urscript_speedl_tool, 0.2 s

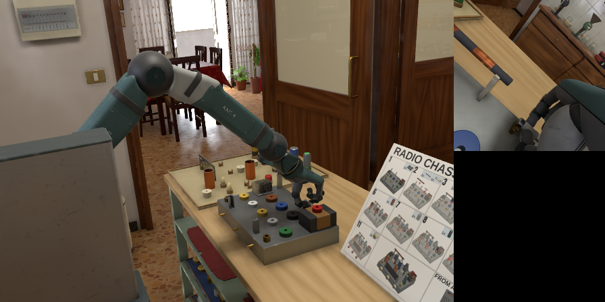R 189 541 1063, 0 100 0, 93 -1 38, 0, tips 18 35 106, 19 54 107, 7 45 63. Base. Camera 1422, -3 32 95, 100 8 0

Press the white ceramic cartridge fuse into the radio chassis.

speedl(in_tool([-0.001, -0.001, 0.006, 0.00, 0.00, 0.00]), a=5)
rq_move(255)
set_thumb([0.000, 0.000, 0.000])
set_index([0.000, 0.000, 0.000])
set_middle([0.000, 0.000, 0.000])
set_base([0.000, 0.000, 0.00])
